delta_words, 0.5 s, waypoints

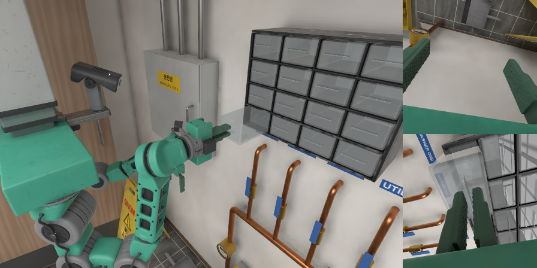R 82 308 602, 77 0 64, 0 -100 0, 10. L -130 781 915, 0 100 0, -64 0 77, 104. Camera 1755, 0 48 88, 100 0 0

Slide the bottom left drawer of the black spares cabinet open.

R left 8 down 1 near 6 tipaway 0 open 6 L left 1 near 1
